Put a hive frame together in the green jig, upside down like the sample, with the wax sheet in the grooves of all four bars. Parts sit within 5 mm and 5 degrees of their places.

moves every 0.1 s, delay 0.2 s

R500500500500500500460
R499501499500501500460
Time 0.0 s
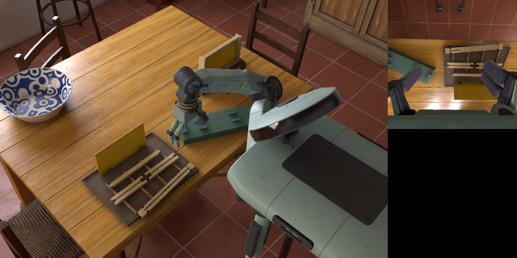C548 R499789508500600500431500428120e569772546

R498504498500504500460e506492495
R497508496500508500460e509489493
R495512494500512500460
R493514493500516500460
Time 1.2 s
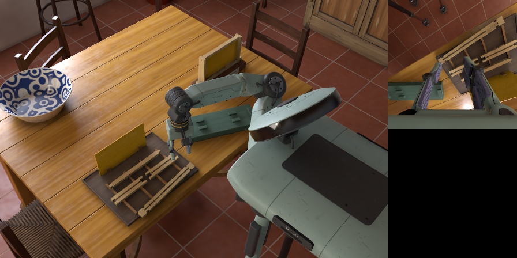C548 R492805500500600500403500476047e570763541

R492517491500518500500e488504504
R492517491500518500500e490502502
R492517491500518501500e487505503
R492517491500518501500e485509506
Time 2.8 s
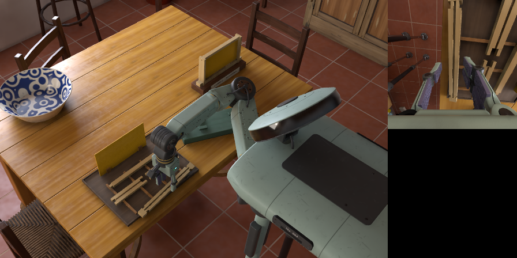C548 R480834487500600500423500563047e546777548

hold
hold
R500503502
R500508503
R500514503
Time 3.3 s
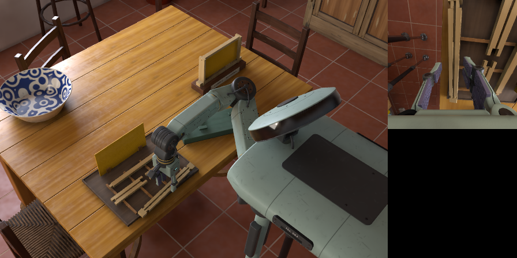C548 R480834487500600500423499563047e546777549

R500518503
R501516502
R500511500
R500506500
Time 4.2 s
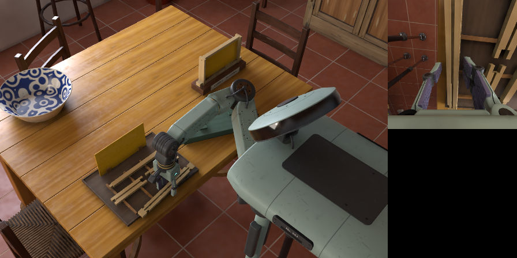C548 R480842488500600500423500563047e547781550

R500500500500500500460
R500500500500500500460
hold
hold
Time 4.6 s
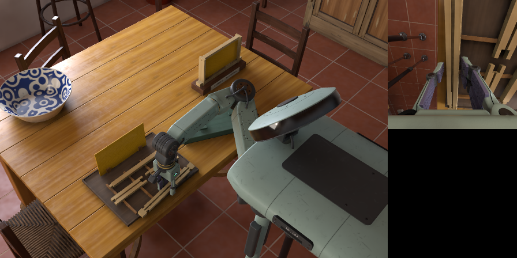C548 R480842488500600500423500563032e547781550

hold
hold
R500497500
R500491500
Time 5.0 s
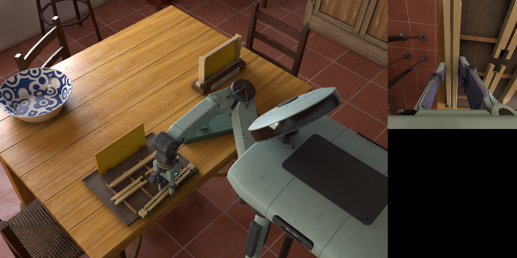C548 R480842488500600500423500563027e547781550

R502483504500501500500
R506478510500502500500
R512481521500504500500
R520490532499506499500
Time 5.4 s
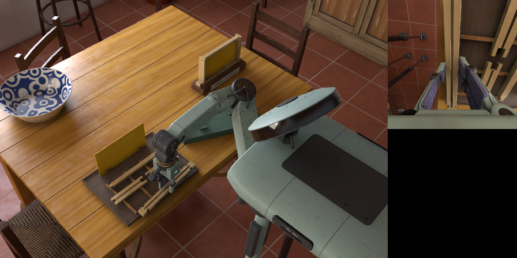C548 R481839489500600500423499564026e548780549

R525496541499508499500
R526498543500508500500
R527499545501508500500
R527499545501508499500
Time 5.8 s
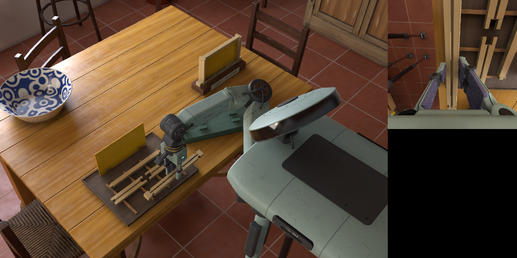C548 R490833505500600499430500571026e571783549

R527499545501509499500
R528498545501509499500e542495482
R527498544500508500500e538489479
R528498546501509500500e533498482
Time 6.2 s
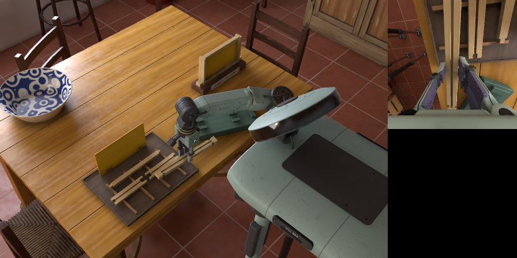C548 R500833522500600500438500579026e585787546

R527499546501509500500e526505486
R527499546501508500500e521503487
R527498546500508499500e520490484
R527498545501509499500e516487485
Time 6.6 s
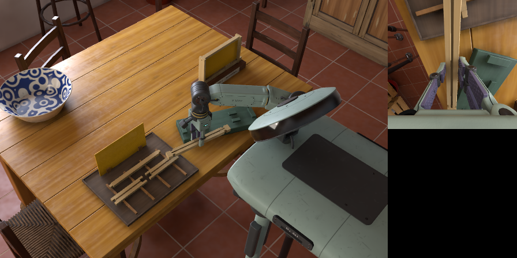C548 R511832542499600500449500586026e600786539

R527498545501509500500
R526498543501508500500
R523501539501507500500
R518505531501506500500
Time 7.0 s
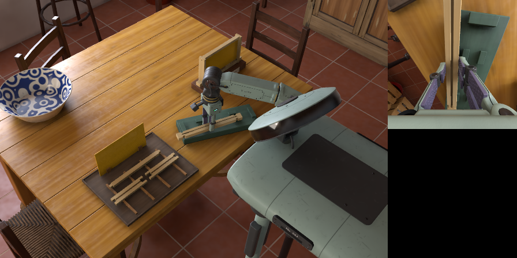C548 R522831562500600499460500592026e607784534

R511508518
R504508508501501499500
R500506502
R499502500500500500500
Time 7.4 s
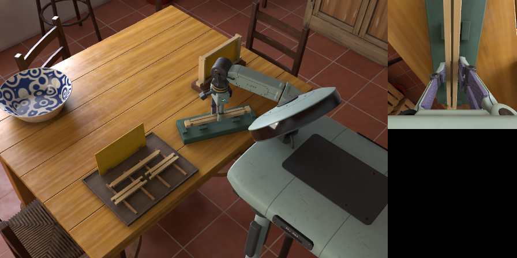C548 R530833575499600500468500595026e609786533

hold
hold
R500500500
hold
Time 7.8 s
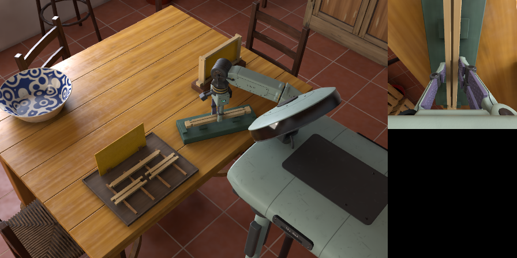C548 R530834576500600500468500595026e609787533

hold
R499500500
R499500500500500501500
R498500500499500502500
R498500500499500502500
R499501501499500502500
R500503501499500503500
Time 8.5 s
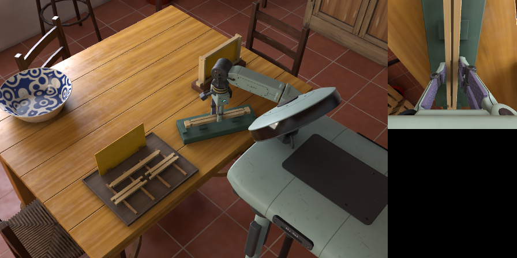C548 R530834576498600499468500595026e609787533

R501505500499500503500
R502505500500500502500
R503503501
R503503501
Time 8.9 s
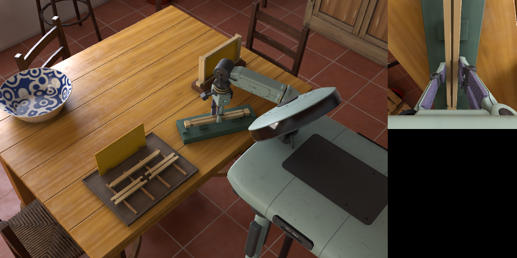C548 R530836576494600498468500595026e610790533

R502503501500500499500
R501504501501500498500
R500506501501500497500
R500507500501500496500
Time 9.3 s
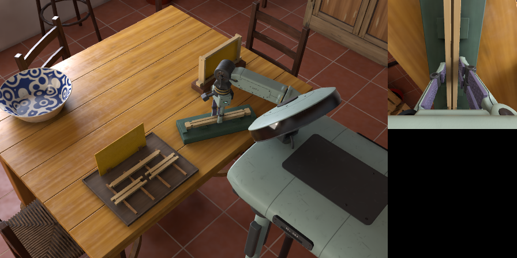C548 R530837576495600498469500595026e611790533

R499509500
R499509501500500498500
hold
R500504501
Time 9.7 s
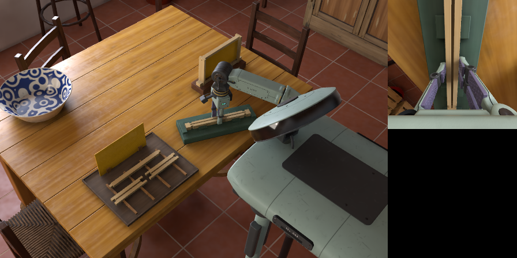C548 R530839576498600500469500595025e610789533

hold
R500500500500500500500
hold
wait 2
R500501501500500500529
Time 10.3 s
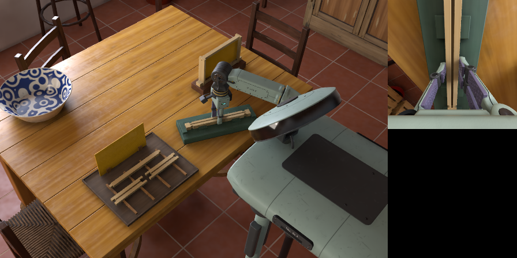C548 R530839576499600500469500595025e610789533

hold
R500500500
hold
hold
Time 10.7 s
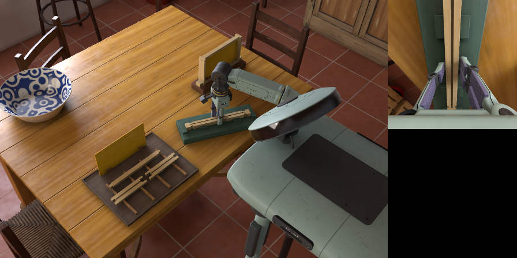C548 R530839576499600500469500595041e610789533

hold
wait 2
R500499500
R500494500e500494500
R500485500e500485500
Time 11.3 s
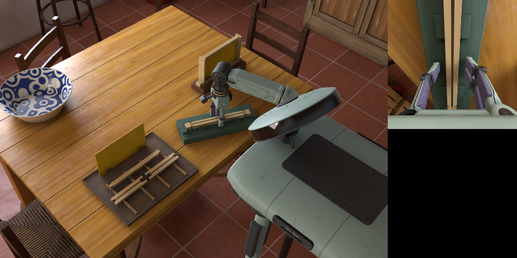C548 R530839576499600500469500595054e610789533

R500478500e499479500
R500477500e499479500
R499479500e499481501
R499479500e500479501
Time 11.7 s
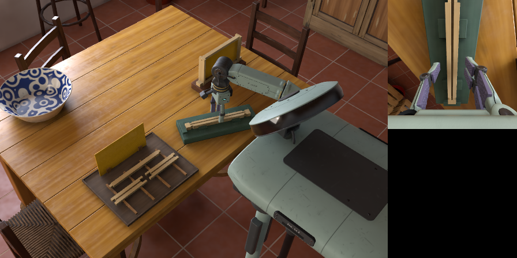C548 R530831576499600500469500595054e610784533

R500482500e500480500
R501490500e501486500
R500497500
hold
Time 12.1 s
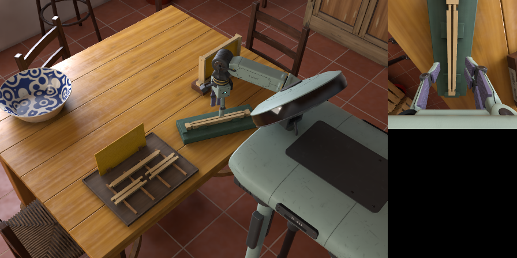C548 R530823576499600500469500595054e609775533

hold
hold
R500500499
R496500495499499501500
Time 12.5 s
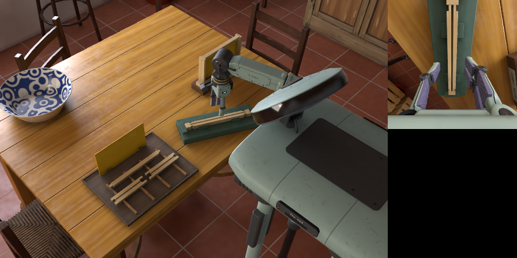C548 R530823576499600500469500595054e610774533

R490501490498498503500
R480502481497496505500
R471503472496494507500
R465503466495493509500
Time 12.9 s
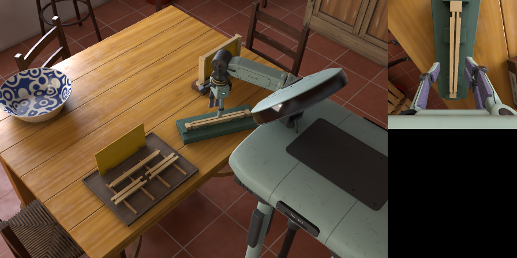C548 R526824571495600497466501594054e609775534

R463504464494492510500
R463504463494492510500
R462504462494492511500
R462504463494492511500
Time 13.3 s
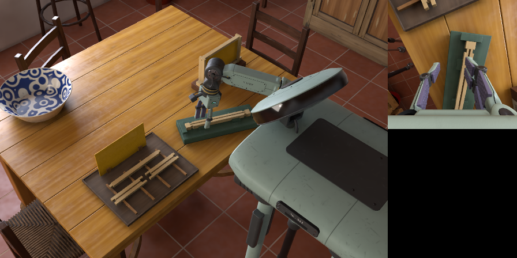C548 R511825556483598488455503589054e606781537

R462504463493492510500
R462504463493492510500
R461504462494492511500
R463503463494493511500
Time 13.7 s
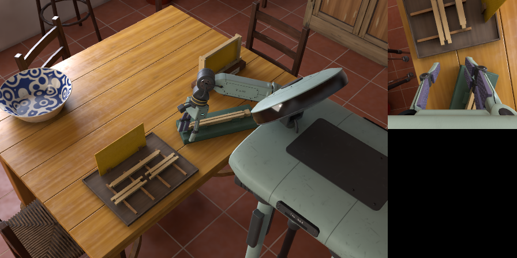C548 R494827539471592476444504583054e600789542

R463503463494493510500
R464504464494492510500
R465505465494493510500
R472508472495495508500
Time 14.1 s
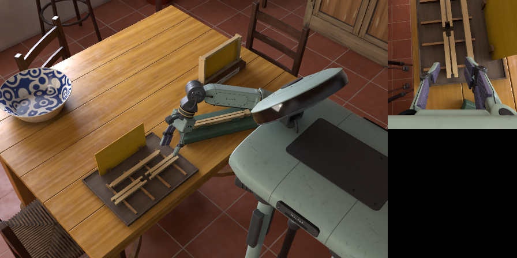C548 R480828524462586465436502576054e593795545

R479510479497496506500
R489509490498497504500
R496507496499499502500
hold
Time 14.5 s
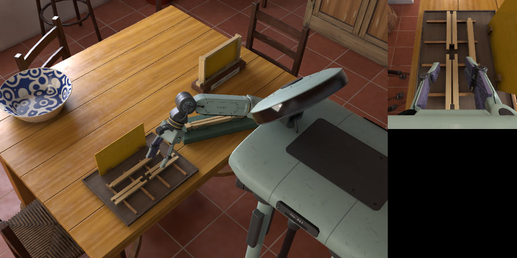C548 R469832513457579456429500571054e584805548

R500501500
hold
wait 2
R500504500
R500508500
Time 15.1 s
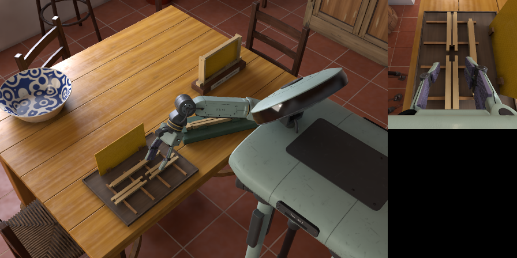C548 R469833512456579456429500571054e584806548

R500514500
R500518500
R500516500
R500512500
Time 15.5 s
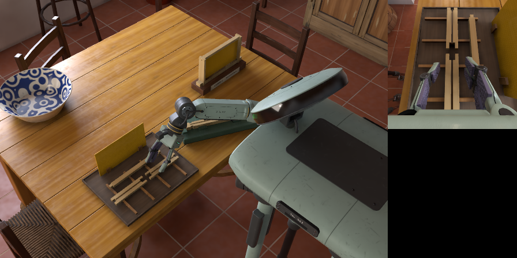C548 R469838512456578456429500571054e584807548

R500506500
hold
hold
R500500500500500500460
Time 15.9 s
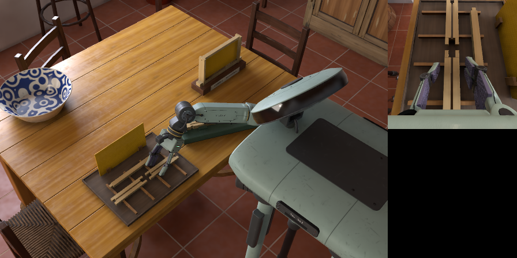C548 R469842512456579456429500571054e585810547

R500500500500500500460
R500500500500500500460
R500500500500500500460
R500500500500500500460
R500500500500500500466
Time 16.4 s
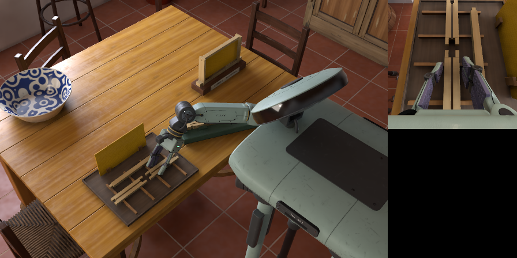C548 R469842512456579456429500571038e585810547

hold
hold
R500499500
R500493500
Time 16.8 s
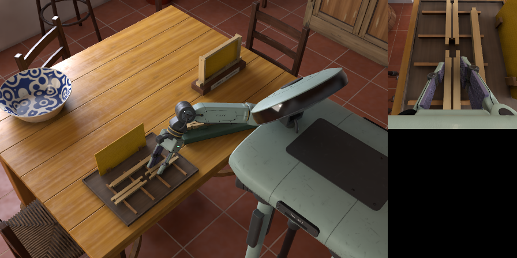C548 R469842512456579456429500571033e585810547

R502485501501500499500
R507478506502501496500
R514476512504501494500
R523481519506502490500
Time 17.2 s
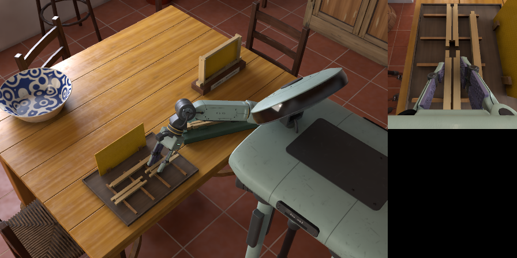C548 R470836513458580458430500571033e585805548

R531487525508504486500
R535491527508505484500
R536491529509504483500
R536491529510504482500
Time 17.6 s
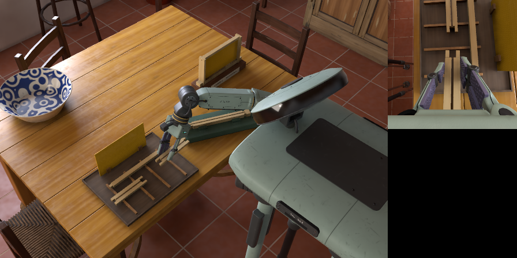C548 R480830522469589468433504575033e588795548

R537491529510504482500
R537491530510504483500
R537490530510505483500
R536490529510505483500
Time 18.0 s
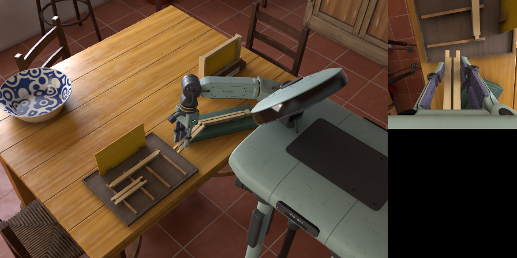C548 R496826535490598483440508579033e591779546

R536491529510504483500
R537492530510504482500
R538493530510505482500
R537495530510505483500
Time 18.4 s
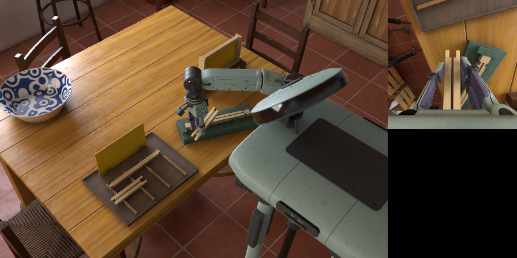C548 R511822548513599497447509585033e593767542

R537497530510504483500
R537498530510504482500
R537499529510504483500
R536501529510504483500
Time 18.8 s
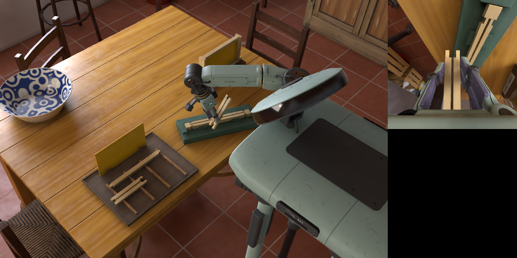C548 R527820561538592510456508589033e593758539

R537503529510505483500
R536505528510504483500
R534507527509503484500
R530508524508503486500
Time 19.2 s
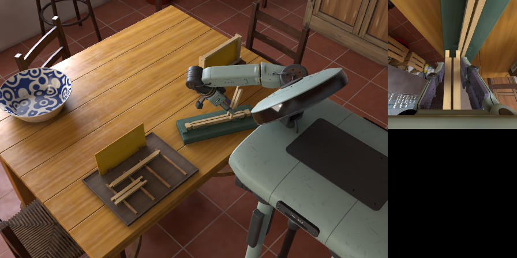C548 R542820574560578519464505593033e591753537

R524510519507503489500
R513509511504501494500
R505508505502500497500
hold
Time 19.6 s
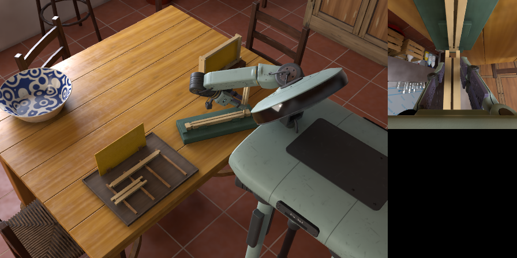C548 R554824583574563523470501595033e588753539

R500502500
hold
hold
hold
R500501500
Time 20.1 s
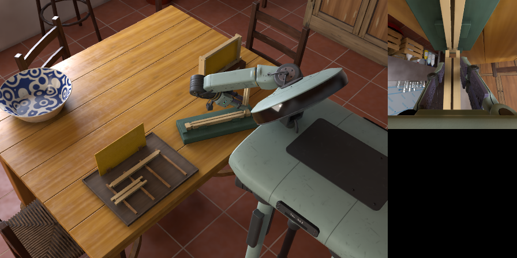C548 R554825584575562524469500595033e587754540

R501503499
R501505499
R500506500499500500500
R500506500
R500505500
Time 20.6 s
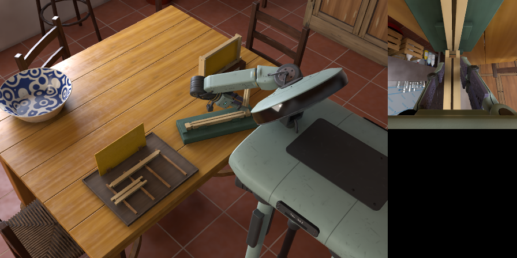C548 R555827584575562524469500595033e588755540

R500506500
R500507500
R500506500
R500505499
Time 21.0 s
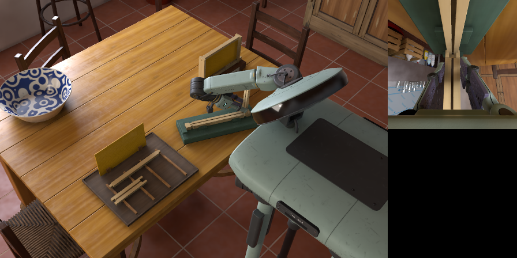C548 R555829584575562524469501595033e587756540

R500505500
R500505500
R500504500e500506502
hold
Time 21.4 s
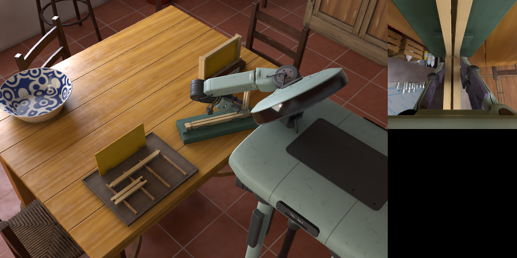C548 R555832584575562524469501595033e587758541

hold
hold
R500500500500500500500
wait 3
R500500500500500500521
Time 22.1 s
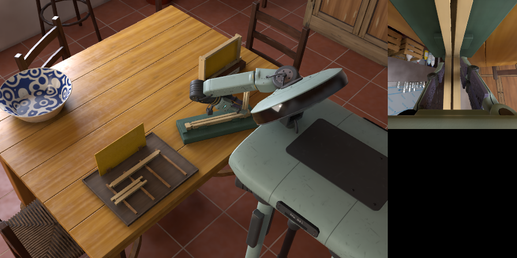C548 R555832584575561524469501595033e587758542

hold
hold
hold
hold
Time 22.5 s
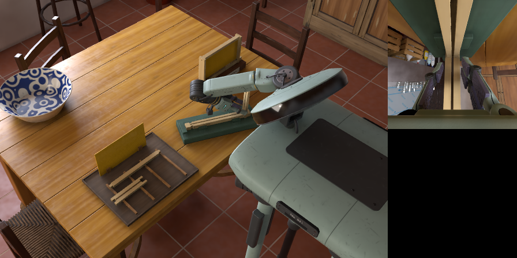C548 R555832584575561524469501595048e587758542

hold
R498500499
R492497497500500501500
R482495493500499501500
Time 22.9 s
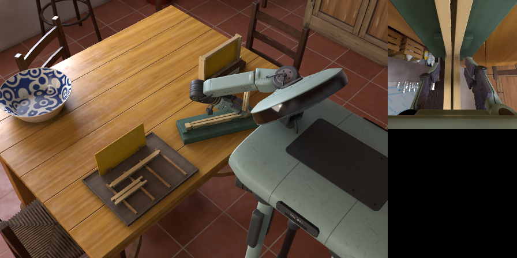C548 R555832584575561524469501595054e587758542

R471492484500498501500
R463493476500497501500
R459496469499496501500e469489505
R458499465499495501500e465488505
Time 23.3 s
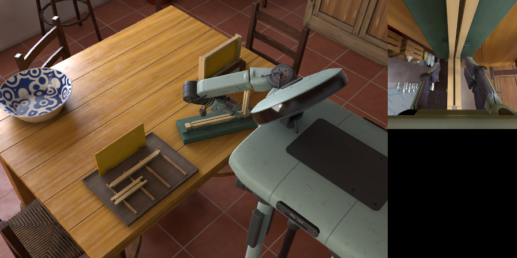C548 R545829578574563526467500594054e583758543

R458500465499495501500e466495506
R457501463499495501500e465502508
R457501463499495501500
R457500464499495502500
